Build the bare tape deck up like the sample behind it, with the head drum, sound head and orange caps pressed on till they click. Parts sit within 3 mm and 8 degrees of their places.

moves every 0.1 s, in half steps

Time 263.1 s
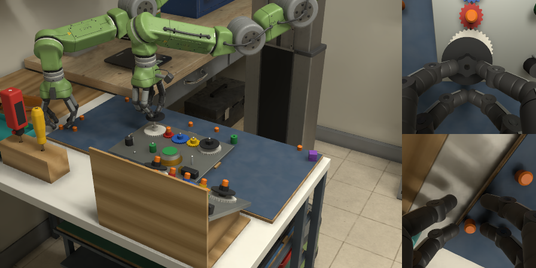C530 R391692598500600499600500505024t518480647i518520646m482520646r482480646e452616645 L461678587500600499447499415015t518513646i518482646m482494646r482504646e534628610

L496504499
hold
hold
hold
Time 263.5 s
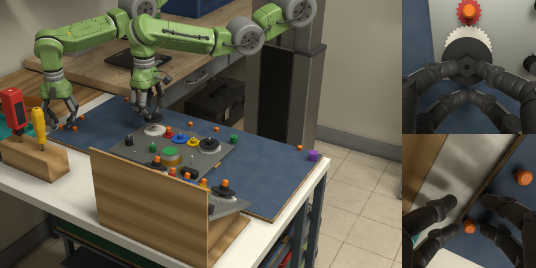C530 R391692598500600499600500505024t518480647i518520646m482520646r482480646e452616645 L460679587499600499447499415015t518513646i518482646m482494646r482504646e533628610

hold
hold
R506496503 L504498499
hold
hold
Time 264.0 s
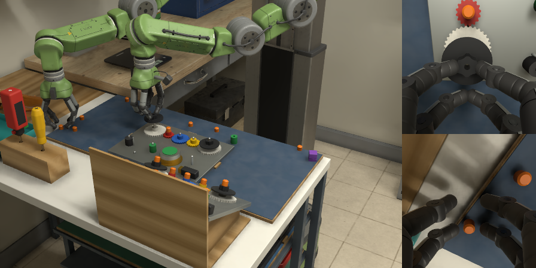C530 R391692598500600499600500505024t518480647i518520646m482520646r482480646e452616645 L460679587499600499447499415015t518513646i518482646m482494646r482504646e534628610

hold
L504500499
hold
L504502499
L505504497
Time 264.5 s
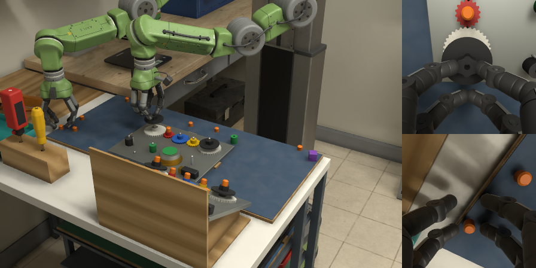C530 R391692598500600499600500505024t518480647i518520646m482520646r482480646e452616645 L460679586499600499447499415015t518513646i518482646m482494646r482504646e534628610

hold
L504500499
L504500499
R506496503
hold
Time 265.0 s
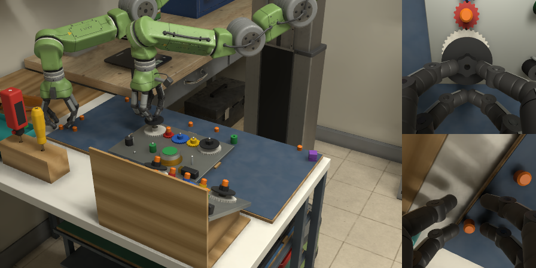C530 R392692598500600499600500505024t518480647i518520646m482520646r482480646e452616645 L460680586499600499447499415015t518513646i518482646m482494646r482504646e534628610

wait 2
L504500501t500487494
hold
L504500501
L504500501
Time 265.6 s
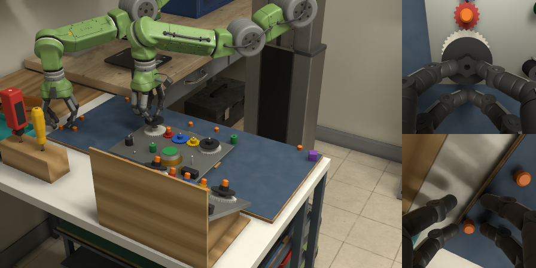C530 R392692598500600499600500505024t518480647i518520646m482520646r482480646e452616645 L460680586499600499447499415015t518513646i518482646m482494646r482504646e534628610

L504502501
L504504501
L504506499
L504508499
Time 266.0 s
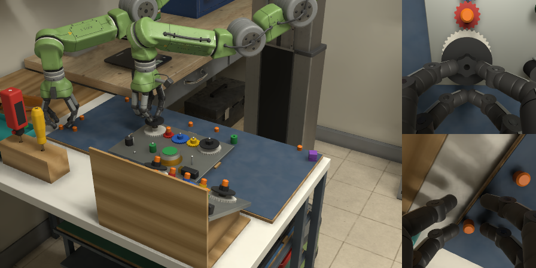C530 R392692598500600499600500505024t518480647i518520646m482520646r482480646e452616645 L461681586499600499447499415015t518512646i518482646m482494646r482504646e534629610

L504498499
hold
L502494500
hold
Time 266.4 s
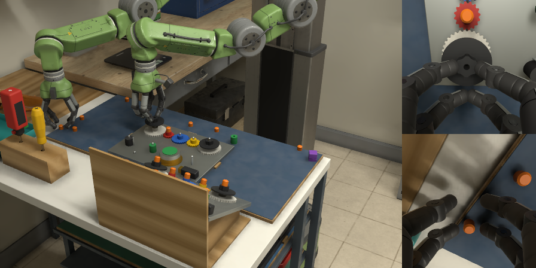C530 R392692598500600499600500505024t518480647i518520646m482520646r482480646e452616645 L461681586499600499447499415015t518512646i518482646m482494646r482504646e534629610

hold
hold
hold
L502500498
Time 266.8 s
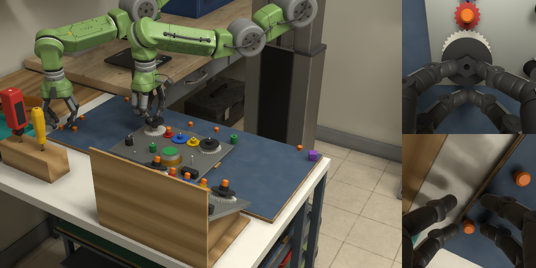C530 R392692598500600499600500505024t518480647i518520646m482520646r482480646e452616645 L461681586499600499447499415015t518512646i518482646m482494646r482504646e534629610

hold
L502502500
L502504500
L502506500
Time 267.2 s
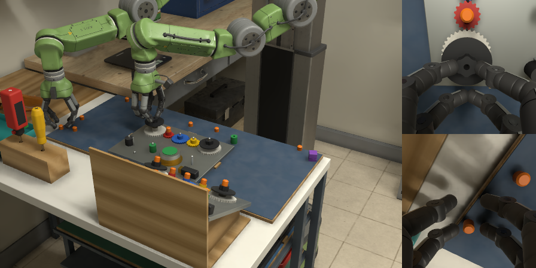C530 R392692598500600499600500505024t518480647i518520646m482520646r482480646e452616645 L461681586499600499447499415015t518512646i518482646m482494646r482504646e534629610

L502506500
L504506501
L504506501
L502506498
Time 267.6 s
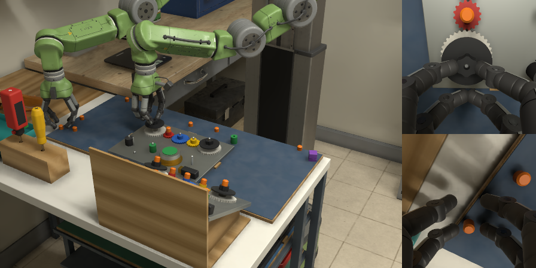C530 R392692598500600499600500505024t518480647i518520646m482520646r482480646e452616645 L461683586499600499447499415015t518512646i518482646m482494646r482504646e534629610

L502506498
L504506499
L504506499
L502504498
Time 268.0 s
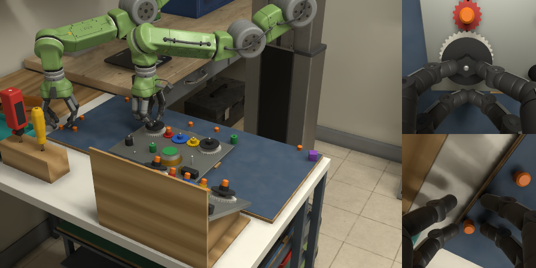C530 R392692598500600499600500505024t518480647i518520646m482520646r482480646e452616645 L461685586499600499447499415015t518512646i518482646m482494646r482504646e534630610

L502502498
L504502499
hold
L502502500
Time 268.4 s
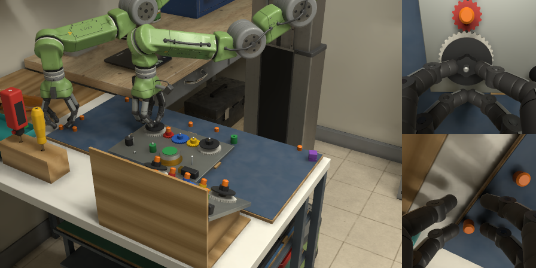C530 R392692598500600499600500505024t518480647i518520646m482520646r482480646e452616645 L461685586499600499447499415015t518512646i518482646m482494646r482504646e534630610

L502502500
hold
hold
Rt500505500i500496500m500496500r500504500 Lt500493497i500511496m500510495r500489495
R504498503 Lt500499500i500501500m500501500r500499500
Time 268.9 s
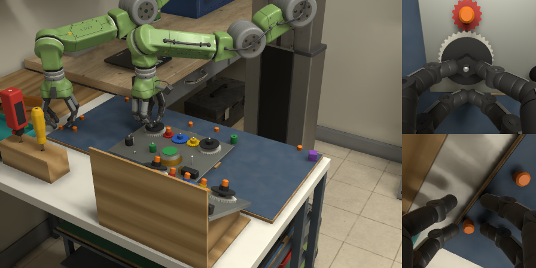C530 R392692598500600499600500505023t518481647i518520646m482520646r482481646e452616645 L460686586499600499447499415015t518512646i518482646m482494646r482504646e534630610

Rt500505500i500496500m500496500r500504500 Lt500501500i500499500m500499500r500501500
R504496503t500505500i500496500m500496500r500504500 Lt500502500i500499500m500499500r500501500
Rt500505500i500496500m500496500r500504500 L504492501t500502500i500499500m500498500r500502500
Rt500505500i500496500m500496500r500504500 L506482499t500503500i500498500m500498500r500502500
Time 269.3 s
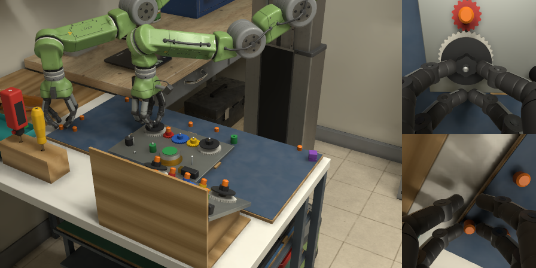C530 R392692598500600499600500505011t518488647i518514646m482515646r482486646e452616645 L460685586499600499447499415020t518515646i518479646m482491646r482507647e534630610

Rt500505500i500496500m500495500r500504500 L511468498t500508500i500492500m500488500r500511500
Rt500505500i500496500m500501500r500499500 L523462498i500492500m500487500r500515500
Rt500505500i500496501m500501500r500499500 L546472491i500495500
Ri500496501 L567486485i500499500m500494500r500508500
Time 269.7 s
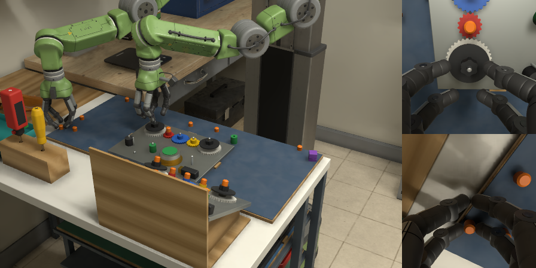C530 R391692598500600499600500505000t518494647i518510647m482515647r482486647e452617645 L465679585498600499447498415034t518522646i518472646m482480646r482519647e538630610

Ri500495500 L578496482i500503500r500504500
Rt500502499i500497499m500497499r500503499 L582498481i500504500
Rt500506497i500492496m500491497r500509497 L582500481i500504500
Rt500510496i500487494m500486495r500514495 L583500479
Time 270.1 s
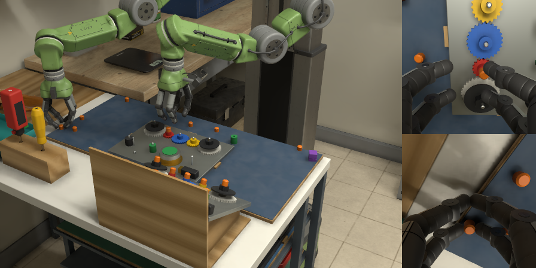C530 R392692598500600499600500505000t518495647i518508647m482514647r482487646e452616645 L482678580498600499447498415031t518523646i518475646m482477646r482523647e552635612

Rt500511494i500484492m500484493r500516493 L581500477
Rt500511495r500515494 L581500477
L581502479
Rt500510495m500485494 L583504479
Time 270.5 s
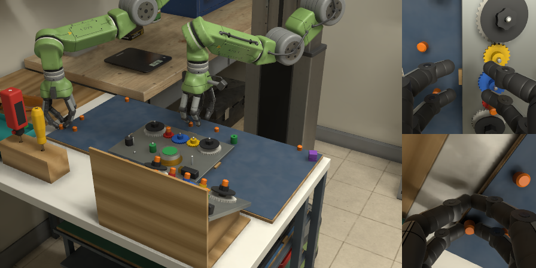C530 R392692598500600499600500505000t518497646i518508647m482512646r482488646e452616645 L499678576498600499447498415030t518523646i518477646m482477646r482523647e564637614

L583506479
L581508479
L576518480
L570526481
